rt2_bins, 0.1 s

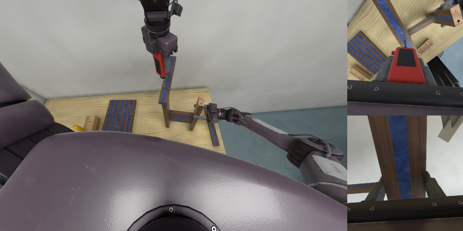R 456 -32 281, -12 99 0, -99 -12 0, 64. L 453 148 576, 0 0 -100, -48 -88 0, 42. Base. Camera 112 14 893, 42 11 -90, 25 -97 0

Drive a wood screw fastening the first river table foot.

0 128 128 128 128 128 128 130 128 128 128 128 128 128 181 128 128 128
